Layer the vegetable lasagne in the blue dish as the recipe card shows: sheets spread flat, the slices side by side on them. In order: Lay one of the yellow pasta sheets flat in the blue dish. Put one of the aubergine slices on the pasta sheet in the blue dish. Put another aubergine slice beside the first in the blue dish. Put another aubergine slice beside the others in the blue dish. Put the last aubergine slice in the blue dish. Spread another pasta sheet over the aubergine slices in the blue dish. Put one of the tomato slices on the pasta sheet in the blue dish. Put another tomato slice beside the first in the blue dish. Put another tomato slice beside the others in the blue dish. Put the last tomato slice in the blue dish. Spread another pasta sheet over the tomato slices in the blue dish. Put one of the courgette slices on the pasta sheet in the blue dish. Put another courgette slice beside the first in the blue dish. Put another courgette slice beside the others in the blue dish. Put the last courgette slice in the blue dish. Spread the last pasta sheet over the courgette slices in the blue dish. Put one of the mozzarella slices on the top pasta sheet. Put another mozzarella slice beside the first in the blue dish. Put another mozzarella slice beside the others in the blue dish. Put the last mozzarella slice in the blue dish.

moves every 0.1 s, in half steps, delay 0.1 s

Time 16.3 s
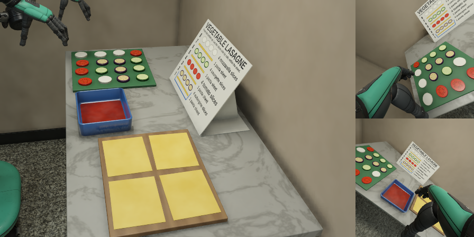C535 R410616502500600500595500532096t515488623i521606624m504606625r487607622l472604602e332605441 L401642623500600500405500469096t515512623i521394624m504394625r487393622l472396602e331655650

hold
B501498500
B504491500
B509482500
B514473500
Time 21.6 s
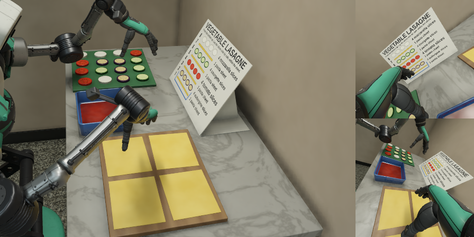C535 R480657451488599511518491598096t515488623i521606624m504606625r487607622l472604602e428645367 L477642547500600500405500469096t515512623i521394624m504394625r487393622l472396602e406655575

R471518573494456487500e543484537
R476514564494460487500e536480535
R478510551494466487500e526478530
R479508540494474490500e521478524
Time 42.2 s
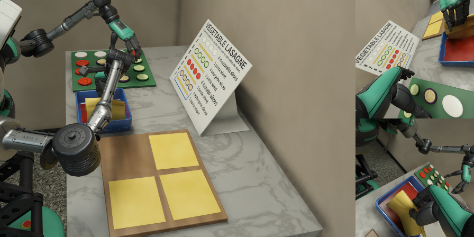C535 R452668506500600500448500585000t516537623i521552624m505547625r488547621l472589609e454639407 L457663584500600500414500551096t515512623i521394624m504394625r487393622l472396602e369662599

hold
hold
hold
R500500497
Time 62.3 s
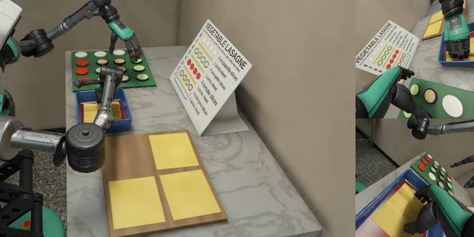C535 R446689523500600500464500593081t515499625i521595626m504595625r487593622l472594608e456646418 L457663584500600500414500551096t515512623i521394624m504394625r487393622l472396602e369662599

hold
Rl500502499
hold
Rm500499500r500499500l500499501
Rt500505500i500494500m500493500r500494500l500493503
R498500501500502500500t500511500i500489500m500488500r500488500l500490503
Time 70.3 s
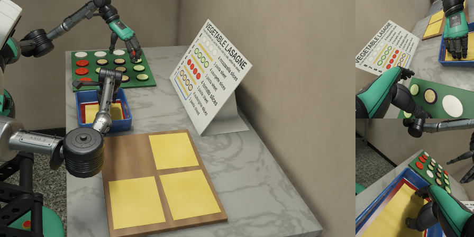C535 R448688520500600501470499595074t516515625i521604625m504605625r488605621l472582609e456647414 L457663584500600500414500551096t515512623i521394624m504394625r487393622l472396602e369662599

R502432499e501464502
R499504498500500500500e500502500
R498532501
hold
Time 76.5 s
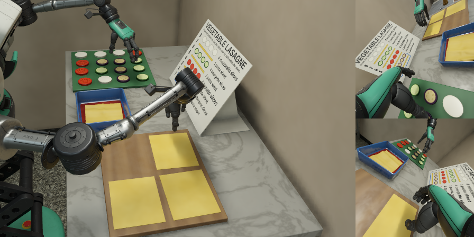C535 R509668481501600500478500598056t515511624i521582625m504582625r487583622l472584609e454639408 L457663584500600500414500551096t515512623i523394624m506394625r490460566l479461560e356631603

Le500490497
hold
Lt500498500i500505501m500502500
L500510500t500493501i500510501m500507500
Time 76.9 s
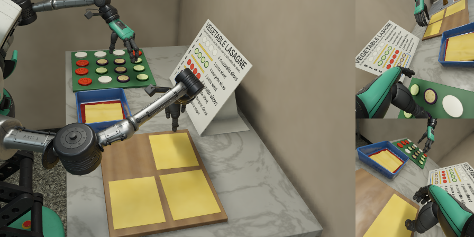C535 R509668481500600500478500598056t515511624i521582625m504582625r487583622l472584609e454639408 L457663584500600500414500551096t515512623i523395624m506394625r490460566l479461560e355630603

L500522500t500488501i501514501m500512500
L500542500t500487501i501506500m500512500
L499556498t500496500i500504500m500505500
L497566497t500496500i500502500m500505500
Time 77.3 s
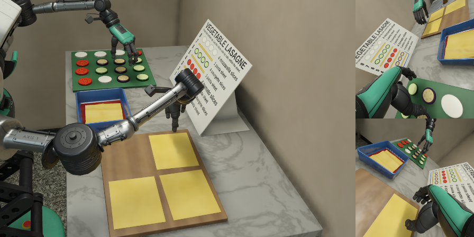C535 R509668481500600500478500598056t515511624i521582625m504582625r487583622l472584609e454639408 L457669584500600500414500551076t515499625i524408626m506407625r490460566l479461560e355631603

L497566497t500495500i500503500m500503500
L498556501t500498500i500501500m500501500
L500540503m500501500
L498520501t500501500
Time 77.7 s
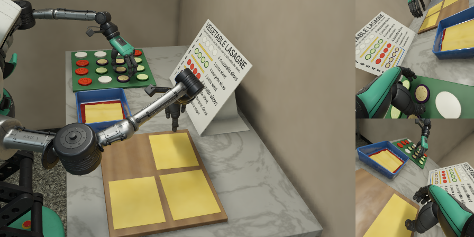C535 R509668481500600500478500598056t515511624i521582625m504582625r487583622l472584609e454639408 L457681584500600500414500551071t515496624i524410626m506409625r490460566l479461560e354635604

L500506500
L500500500
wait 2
L498500501
L497506503499502498500
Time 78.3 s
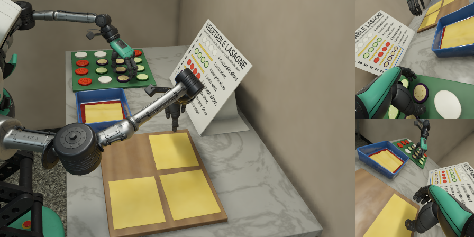C535 R509668481500600500478500598056t515511624i521582625m504582625r487583622l472584609e454639408 L457683584500600500414500551071t515496624i524410626m506410625r490460566l479461560e354636604

L498510504
L498512504499500498500
L498512501
L497510500
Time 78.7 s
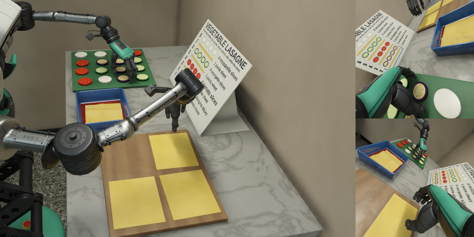C535 R509668481500600500478500598056t515511624i521582625m504582625r487583622l472584609e454639408 L457685585501600500415501552071t515496624i524410626m506410625r490460566l479461560e354636604

L499508498
L499508498
L499508498
L500506500
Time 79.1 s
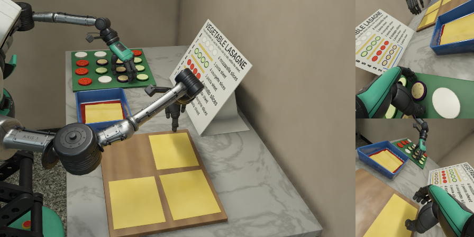C535 R509668481500600500478500598056t515511624i521582625m504582625r487583622l472584609e454639408 L456687585501600500414501552071t515496624i524410626m506410625r490460566l479461560e353637604

L500504500
L500504500
L500504500
L500504500
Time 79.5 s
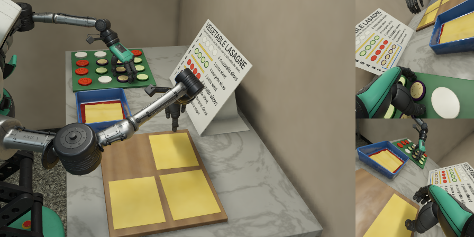C535 R509668481500600500478500598056t515511624i521582625m504582625r487583622l472584609e454639408 L456688585501600499414501552071t515496624i524410626m506410625r490460566l479461560e353637604

L500500500
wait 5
Lt500495500i500504500m500505500
L500498500501500502500
Lt500495500i500504500m500505500
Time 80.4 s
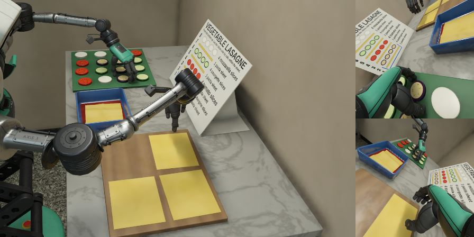C535 R509668481500600500478500598056t515511624i521582625m504582625r487583622l472584609e454639408 L457688585501600500414501552070t515496624i524411626m506411625r490460566l479461560e353637604

Lt500495500i500504500m500505500
Lt500496500i500504500m500505500
Lt500496500i500505500m500505500
Lt500496500i500505500m500505500
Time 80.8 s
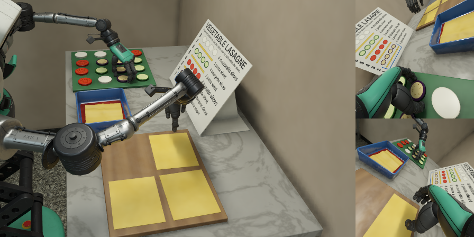C535 R509668481500600500478500598056t515511624i521582625m504582625r487583622l472584609e454639408 L457688585500600500414500552057t515490624i524416626m506418625r490460566l479461560e354637604

L500500500t500496500i500505500m500505500
Lt500496500i500505500m500505500
Lt500501500i500505500m500499500
Lt500497500i500501500m500501500
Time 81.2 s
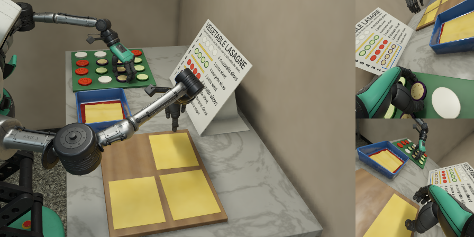C535 R509668481500600500478500598056t515511624i521582625m504582625r487583622l472584609e454639408 L457688585500600500414500552050t515487625i524422626m506423626r490460566l479461560e354637604

Lt500492499i500502499m500503499r500499498l500499498
Lt500489499m500504499r500500497l500500497
L500498500t500491499i499503499m500504499r500500497
L498494501t500491499i499505500m500505499r500500497l501500497
L500490500m500506499r500500497
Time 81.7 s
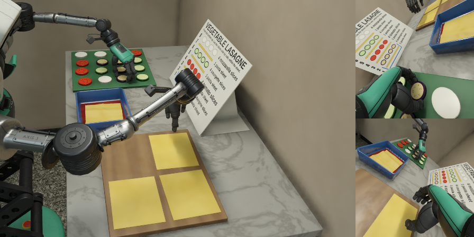C535 R509668481500600500478500598056t515511624i521582625m504582625r487583622l472584609e454639408 L457688585500600500414500552048t515486624i524422625m506423625r490460563l479461557e354637604

L500486500r500500497l501499498
L502482499m500505499r500500497l500500498
L502478499
L502478499t501491499r500499497l500500498
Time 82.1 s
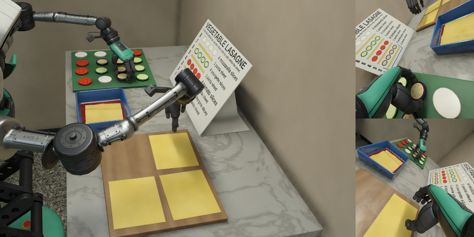C535 R509668481500600500478500598056t515511624i521582625m504582625r487583622l472584609e454639408 L457685585500600500414500552047t515485624i523423625m506424625r491460560l479460554e354637604

L500482500
L500486500
Lr499499499l500499499
hold
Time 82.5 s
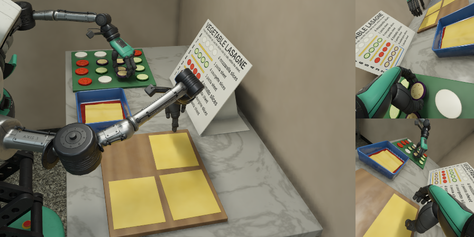C535 R509668481500600500478500598056t515511624i521582625m504582625r487583622l472584609e454639408 L457682585500600500414500552047t516485624i523423625m506424625r491459557l479460552e354636604

hold
L500488500r500499499l500499499
L499476498
L499456493
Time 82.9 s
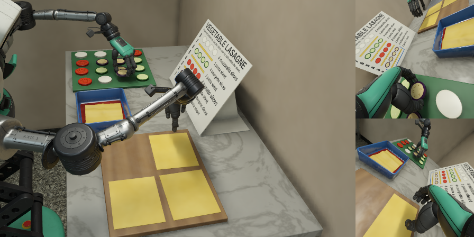C535 R509668481500600500478500598056t515511624i521582625m504582625r487583622l472584609e454639408 L457680585500600500414500552047t516485624i523423625m506424625r490458556l478459551e354636604

L497446481
L497446454
L496458426
L496478410e509484498
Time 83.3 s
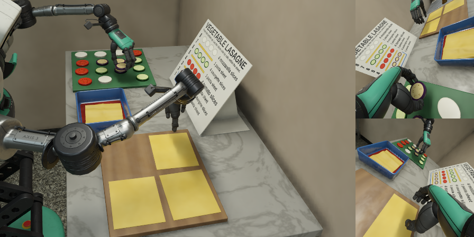C535 R509668481500600500478500598056t515511624i521582625m504582625r487583622l472584609e454639408 L457671579500600500414500552047t516485624i523423625m506424625r490458556l478458551e355634603

L498490406500498500500e514484498
L501498406e520484496
L503502407e530488495
L502496405e533484492
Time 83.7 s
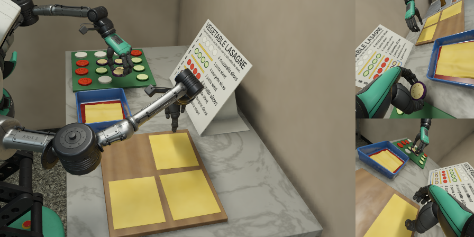C535 R509668481500600500478500598056t515511624i521582625m504582625r487583622l472584609e454639408 L457669558500600501414500551046t516485624i523423625m506424625r490458556l478458551e359630602

L498498403e535482491
L499498402499498498500e540480489
L504500401e549478483
L502504400e554476480
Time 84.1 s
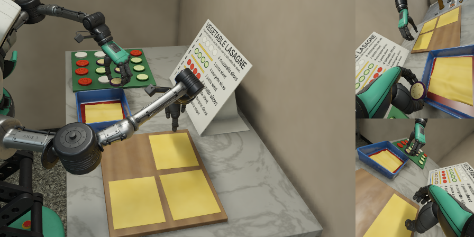C535 R509668481500600500478500598056t515511624i521582625m504582625r487583622l472584609e454639408 L457668541501600500413500550046t516485624i523423625m506424625r490458556l478458551e365627601

L498506398
L497506399500498500500
L499512405t499492499r500499500
L499536423e552488471
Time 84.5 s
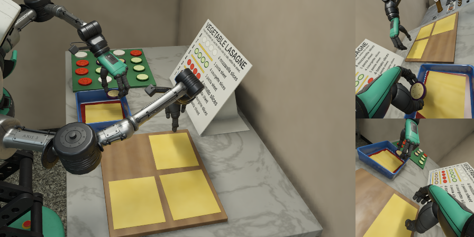C535 R509668481500600500478500598056t515511624i521582625m504582625r487583622l472584609e454639408 L457670520500600500413500549046t516485624i523423625m506424625r490458556l478458551e377622596

L501560446
L500572473
L501564489
L499550498
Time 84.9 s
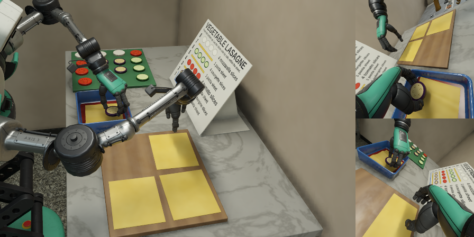C535 R509668481500600500478500598056t515511624i521582625m504582625r487583622l472584609e455640408 L458681511500600500413500549046t515485624i523423625m506424625r490457556l478458551e386623592

L499532498499500498500
hold
L498506501
Lt501492499
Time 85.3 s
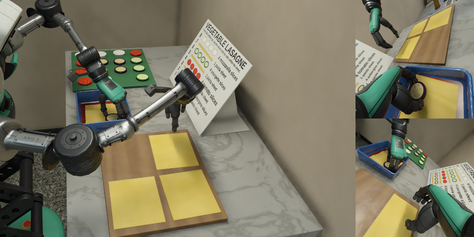C535 R509668481500600500478500598056t515511624i521582625m504582625r487583622l472584609e455640408 L457687510501600500413500549046t515485624i523423625m506424625r490457556l478458551e387626592

hold
L500498500
hold
hold
L500498500
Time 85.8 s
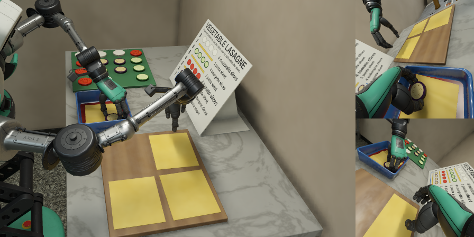C535 R509668481500600500478500598056t515511624i521582625m504582625r487583622l472584609e455640408 L457687511501600500413501549047t515485624i523423625m506424625r490457556l478458551e387626592

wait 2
L502500499500498500500
L503502500
L503504500
L500506500
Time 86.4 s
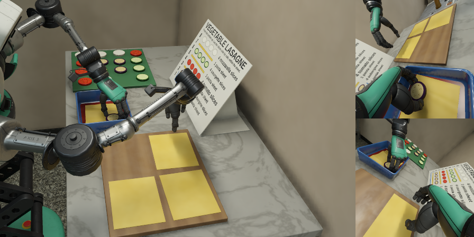C535 R509668481500600500478500598056t515511624i521582625m504582625r487583622l472584609e455640408 L458688511501600500413501548047t515485624i523423625m506424625r490457556l478458551e387626592

L499506498
L499506498
L500506500
L500506500
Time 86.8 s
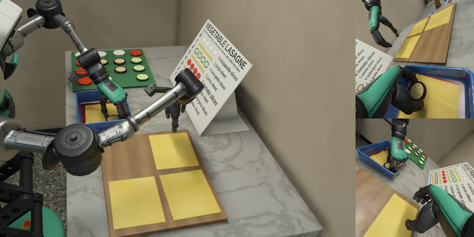C535 R509668481500600500478500598056t515511624i521582625m504582625r487583622l472584609e455640408 L458689511501600500413501548047t515485624i523423625m506424625r490457556l478458551e388627592

L500500500t500490499i500505499m500505499
hold
L500498500
hold
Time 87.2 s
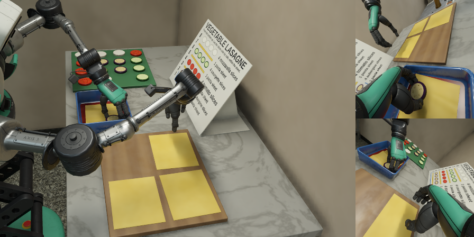C535 R509668481500600500478500598056t515511624i521582625m504582625r487583622l472584609e455640408 L458689511501600500413501548043t515483624i524425625m506425625r490457556l478458551e388627592

hold
hold
hold
hold
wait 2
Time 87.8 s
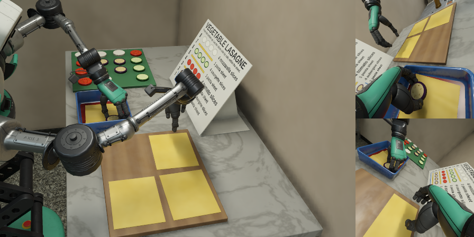C535 R509668481500600500478500598056t515511624i521582625m504582625r487583622l472584609e455640408 L458689511501600500413501548043t515483624i524425625m506425625r490457556l478458551e388627592

Lt501493500
L498500501t500497500i500502500m500502500
Lt500501500i500499500m500499500
hold
Lt500502500i500498500m500498500
Lt500502500i500498500m500498500
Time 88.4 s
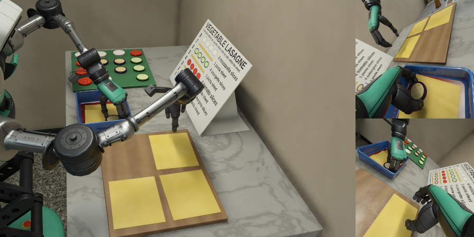C535 R509668481500600500478500598056t515511624i521582625m504582625r487583622l472584609e455640408 L458689511501600500413501549046t514485624i524423625m506423625r490457556l478458551e387627592

Lt500504500i500495500m500495500
Lt500507500i500492500m500490500r500502504l500501501
Lt500505500m500489500r500501504l500502505
Lt501503500m500490499r500502507
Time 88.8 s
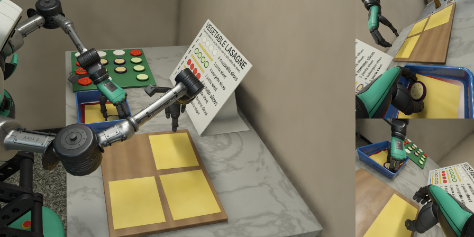C535 R509668481500600500478500598056t515511624i521582625m504582625r487583622l472584609e455640408 L457689511501600500413501549058t514490624i524417625m506418625r490458558l478459552e387627592

Lm500492499
Lr500501505l501501503
Lr500500502l501501503
Lm499498500r500500502
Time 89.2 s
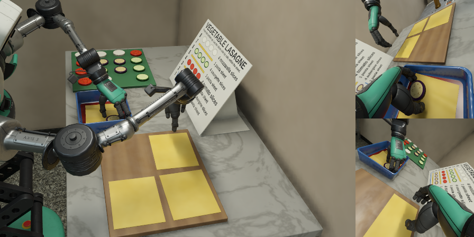C535 R509668481500600500478500598056t515511624i521582625m504582625r487583622l472584609e455640408 L457689511501600500413501549064t515492624i524415625m507411625r490460565l479461558e387627592

Ll500500502
L503496500m499499500
L503494500m499500500
L503494500m499501501
hold
